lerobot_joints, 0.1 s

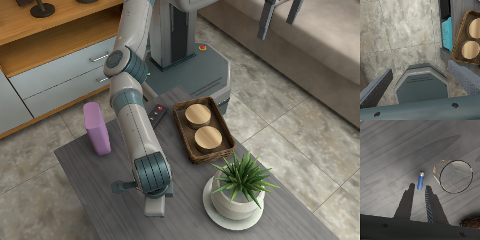R joints 69 45 -47 35 61 -99 -69, 676 -626 50, -9 6 -99, -80 59 11, 24. L joints 94 6 -65 96 97 -115 93, 519 -51 333, 0 0 -100, 0 -100 0, 128. Torso joints 385. Camera 944 -759 836, -48 37 -79, 60 80 1
{"right_j1.pos": 69.4, "right_j2.pos": 44.6, "right_j3.pos": -47.4, "right_j4.pos": 35.5, "right_j5.pos": 61.0, "right_j6.pos": -99.1, "right_j7.pos": -68.7, "right_grip.pos": 19, "left_j1.pos": 94.3, "left_j2.pos": 5.9, "left_j3.pos": -64.5, "left_j4.pos": 95.9, "left_j5.pos": 97.4, "left_j6.pos": -115.2, "left_j7.pos": 92.6, "left_grip.pos": 100, "t1.pos": 385.4}

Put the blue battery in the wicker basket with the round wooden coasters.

{"right_j1.pos": 66.5, "right_j2.pos": 44.8, "right_j3.pos": -46.7, "right_j4.pos": 36.1, "right_j5.pos": 61.4, "right_j6.pos": -96.9, "right_j7.pos": -69.0, "right_grip.pos": 19, "left_j1.pos": 94.3, "left_j2.pos": 5.9, "left_j3.pos": -64.5, "left_j4.pos": 95.9, "left_j5.pos": 97.4, "left_j6.pos": -115.2, "left_j7.pos": 92.6, "left_grip.pos": 100, "t1.pos": 385.4}
